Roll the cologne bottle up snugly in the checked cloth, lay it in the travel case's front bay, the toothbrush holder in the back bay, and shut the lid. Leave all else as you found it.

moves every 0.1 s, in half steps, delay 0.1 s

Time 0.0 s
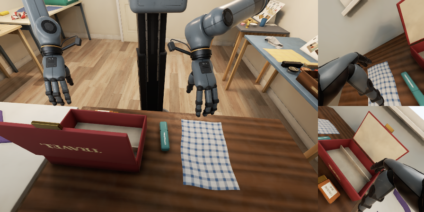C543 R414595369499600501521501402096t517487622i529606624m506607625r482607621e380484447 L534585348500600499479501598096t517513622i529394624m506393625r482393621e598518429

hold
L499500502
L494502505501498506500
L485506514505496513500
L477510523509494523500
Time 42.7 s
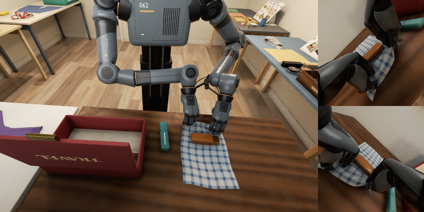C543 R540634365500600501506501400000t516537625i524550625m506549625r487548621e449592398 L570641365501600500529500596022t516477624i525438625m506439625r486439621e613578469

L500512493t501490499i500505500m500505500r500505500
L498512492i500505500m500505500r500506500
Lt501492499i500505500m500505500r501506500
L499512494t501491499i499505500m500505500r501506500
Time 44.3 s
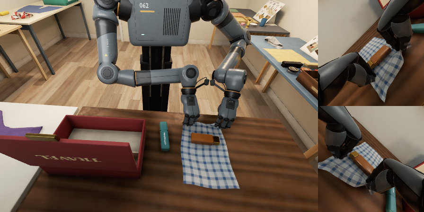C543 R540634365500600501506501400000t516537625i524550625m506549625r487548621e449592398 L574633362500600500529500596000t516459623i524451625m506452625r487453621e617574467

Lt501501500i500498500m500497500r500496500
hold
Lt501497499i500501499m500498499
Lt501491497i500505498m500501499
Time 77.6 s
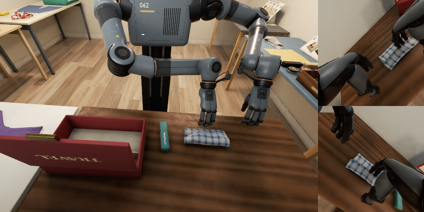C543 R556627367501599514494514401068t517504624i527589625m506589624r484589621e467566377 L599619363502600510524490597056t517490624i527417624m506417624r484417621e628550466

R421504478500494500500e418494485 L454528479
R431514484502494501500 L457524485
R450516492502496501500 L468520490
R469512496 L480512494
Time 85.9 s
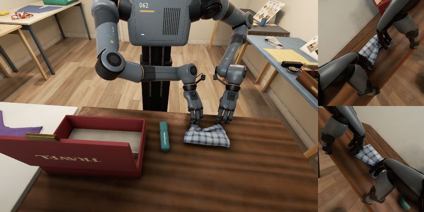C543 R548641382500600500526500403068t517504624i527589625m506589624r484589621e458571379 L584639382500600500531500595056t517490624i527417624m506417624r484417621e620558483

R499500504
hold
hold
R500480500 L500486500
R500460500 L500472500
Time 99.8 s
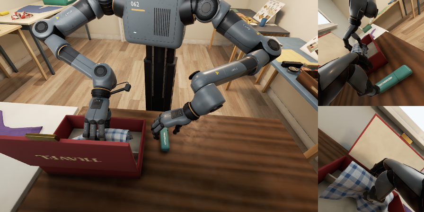C543 R453616330498594467493467406045t516512624i526572624m506574624r485574621e385560422 L512621342489599500599511504056t517490624i527417624m506417624r484417621e608563397

R500548507
R502542511503500499500
R504530519514500497500
R499516526526500498500
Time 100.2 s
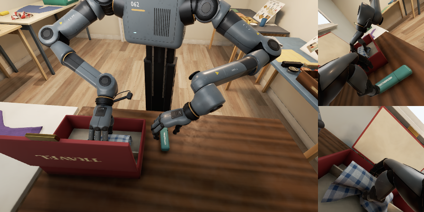C543 R454626332498595468494468405045t516512624i526572624m506574624r485575621e387566424 L512621342489599500599511504056t517490624i527417624m506417624r484417621e608563397

R500514532532498500500
R503518531534498499500r500497499e495472482
R503522528534500499500
R501522523530500499500
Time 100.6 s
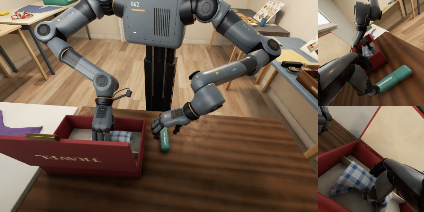C543 R454630339500600491494491401045t516512624i526572624m506575624r485575621e387562422 L512621342489599500599511504056t517489624i527417624m506417624r484417621e608563397

R502522516523500499500
R500522510516500498500
R502522508512500501500r500498500
R500522507509500501500
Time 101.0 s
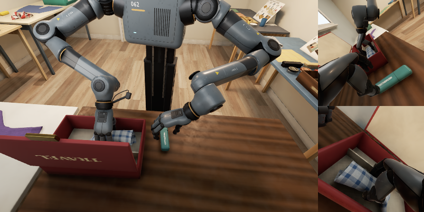C543 R454636343501600507494507400045t516512624i526572624m506575624r485575621e388560419 L512621342489599500599511504056t517490624i527417624m506417624r484417621e608563397

R499514504
hold
hold
hold
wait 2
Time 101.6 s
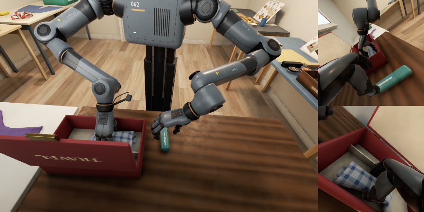C543 R454638344500599510494510401045t516512624i526572624m506575624r485575621e389561418 L512621342489599500599511504056t517490624i527417624m506417624r484417621e608563397

Rt502521497i499490498m500494499r500498500
Rt501512499i500499500m500501500r500503500
Rt501500500i501510500m500509500r499509500
Rt501494500i501514500m500512500r499511500
Rt501491500i501512500m500510500r499509500
Rt500494500i501506500m500507500r500504500
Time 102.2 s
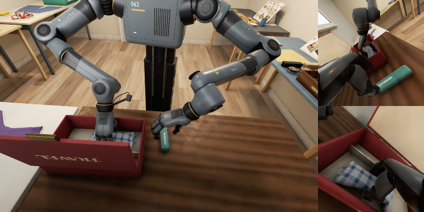C543 R454638344501599510494510401052t517512624i527581625m506581625r484583621e389561419 L512621342489599500599511504056t517490624i527417624m506417624r484417621e608563397

Rm500506500
Rm500506500
R499492494 L500506500
R499474497m500504499 L500518500
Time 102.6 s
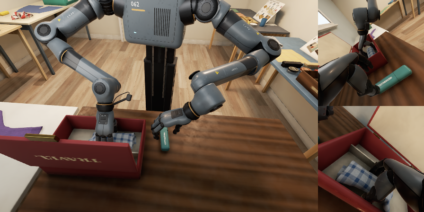C543 R454638344501599510494510401064t517506624i527587625m506587625r484587621e388561419 L512621342489599500599511504056t517490624i527417624m506417624r484417621e608563397

R498454499e489470495 L500532500
R498438499m500500499 L501542498
R500428500m500498500 L502546501
R500424500m500497501 L502542501
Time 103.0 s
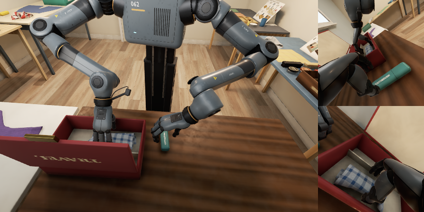C543 R454629344501600510494510401066t517506624i527587625m506590624r484587621e386556418 L512627342489599500599511504056t517489624i527417624m506417624r484417621e607565398

R500424500 L502536501
R497424501 L500534500
R499434502e489460498 L498532499
R500452500 L499526502
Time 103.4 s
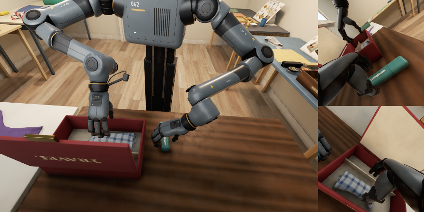C543 R454613344501600510494510401065t517506624i527587625m506587625r484587621e384549418 L512635342489599500599511504056t517490624i527417624m506417624r484417621e605569398

R500472500 L500518500
R500488500
L502502501
hold
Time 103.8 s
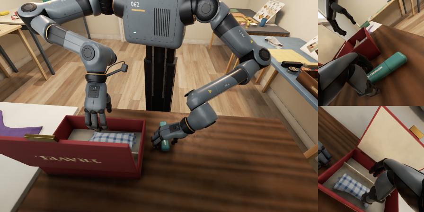C543 R454606344501599510494510401064t517506624i527587625m506587625r484587621e383544418 L512640342489599500599511504056t517490624i527417624m506417624r484417621e604571399

hold
Lt500495500i499505500m500505500r500505500
Lt500490500i499511500m500511500r501511500
Lt500489500i499512500m500512500r501512500
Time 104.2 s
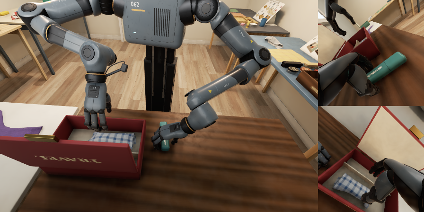C543 R454606344501599510494510401064t517506624i527587625m506587625r484587621e383544418 L512640342489599500599511504051t517487624i527420624m506420625r484420621e604571399

Lt500489500i499511500m500512500r501512500
Lt500490500i500504500m500505500r500505500
Lt500499500i500501500m500500499r500504500
L500500500t501492498i500504499m500501499r500501500
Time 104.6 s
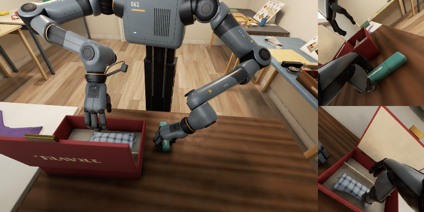C543 R454606344501599510494510401064t517506624i527587625m506587625r484587621e383544418 L512640342489599500599511504033t517479624i526429625m506430625r485431621e604571399

Lt501484495i499508498m500504498r500502499
R499498502 L498492499t501481495i499510498m500505499r500503499
R492496504 L500474500t501480495i499512497m500507498
R486494507 L500454500
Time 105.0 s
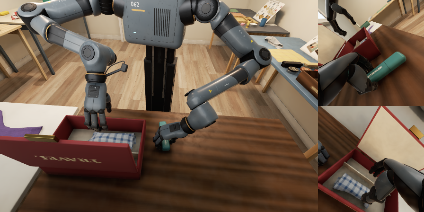C543 R454605344501599510494510401064t517506624i527587625m506587625r484587621e383544418 L512638342489599500599511504031t517478623i526430625m506430624r485431621e604571399

R480492511500502500500 L500438500
R475490515 L499426502
R472488517497504501500 L500418500
R468488519 L496414499
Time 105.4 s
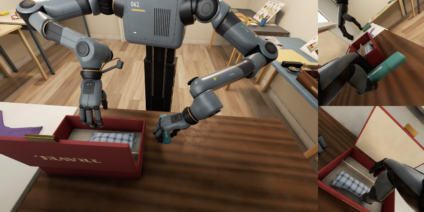C543 R449603346501600510492510401064t517506624i527587625m506587625r484587621e380542422 L512624342490599500599511504031t517478623i526430624m506430624r486432621e607565398

R464486521497504501500 L488416497
R461484522 L477426494500496500500
R458484522500504500500 L468442493498490499500
R458486522500504500500 L466460494494482498500
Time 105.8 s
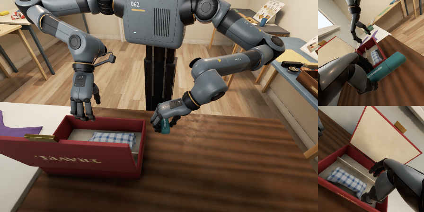C543 R442600351501600508490508401064t517506624i527587625m506587625r484587621e376539430 L509607341490599499599510507031t517478623i526430624m506430624r486432621e609559395

R461484522497504501500 L467476495491474499500
R461484522 L467486495489468498500
R460484524499504502500 L466490496488466499500
R460484524499504502500 L462492496488466499500
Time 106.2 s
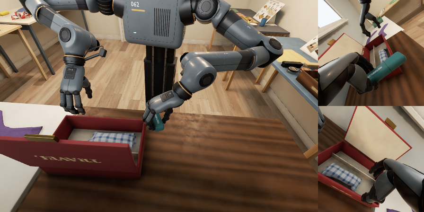C543 R433597356501600506487506401064t517506624i527587625m506587625r484587621e372533440 L502602339493599490596510526031t517478623i526430624m506430624r486432621e607561393

R461486522498504499500 L458494494488466499500
R465486520498504499500 L460496492488468499500
R470488516e500488536 L466498494491474499500
R478492511e498520532 L472502495494480498500
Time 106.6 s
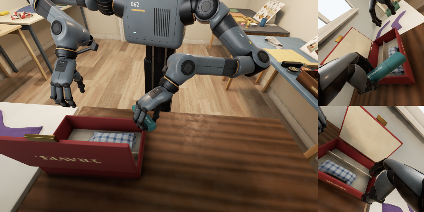C543 R426594360501600505484505401064t517506624i527587625m506587625r484587621e371526450 L494601338496598482588512546031t517478623i526430624m506430624r486432621e599571392

R479492513500502500500e497550537 L473502496494482498500
R473488515497504501500 L468502493491478499500
R465488520497504501500e506580552 L461502493489472498500
R462484520497504501500e516642559 L456502494489470498500
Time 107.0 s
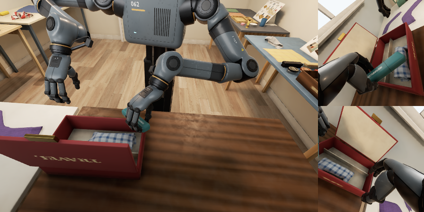C543 R420591363500600503483503401064t517506624i527587625m506587625r484587621e371530459 L487601336501597476578515561031t517478623i526430624m506430624r486432621e591578390

R449484526498508499500e537676564 L452502492489468498500
R446484526499508502500e559672545 L451500491489466498500
R453486526499506502500e579664519 L451500491489466498500
R457488524499506502500e587640503 L452502489489468498500
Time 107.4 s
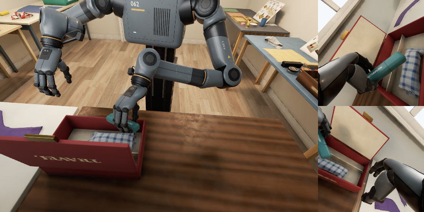C543 R411588368501600502480502402064t517506624i527587625m506587625r484587621e378563470 L477601334509595470560519577031t517478623i526430624m506430624r486432621e575585386

R464488521e584606490 L452502489487468498500
R468488519501504503500e570576482 L453502490487466498500
R472488517e552550484 L453502490489466498500
R475490515500502500500e536532486 L452502492489466498500
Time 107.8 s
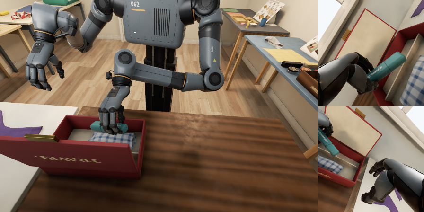C543 R403585373500600500477501403064t517506624i527587625m506587625r484587621e395587470 L467602332519592465539525588031t517478623i526430624m506430624r486432621e556588383

R480492511500502500500e524522490 L453500490489468498500
R484494509e514514493 L462500491491474499500
R489494505e509508497 L475500495493484500500
R495496504e506504499 L487500498496490499500
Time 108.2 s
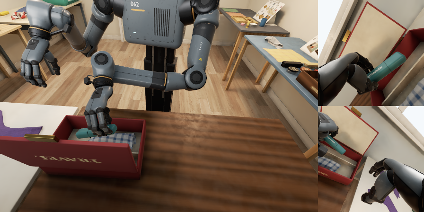C543 R398583375501600500476500403064t517506624i527587625m506587625r484587621e401592468 L458602330528589464520531593031t517478623i526430624m506430624r486432621e539586382

hold
hold
hold
hold
